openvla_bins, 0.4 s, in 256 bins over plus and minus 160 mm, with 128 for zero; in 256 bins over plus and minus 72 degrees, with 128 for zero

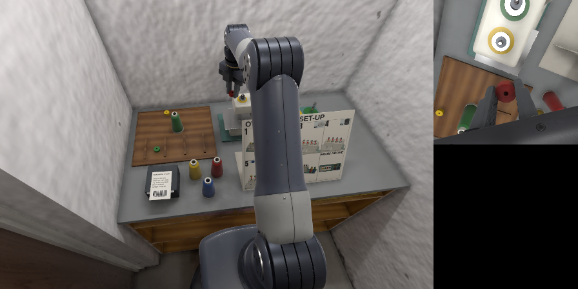R 63 -207 849, 0 59 81, 72 56 -41, 26. Base. Head -7 54. Camera 818, 0 -59 -81

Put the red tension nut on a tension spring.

198 101 129 129 119 116 0 128 128 128 128 128
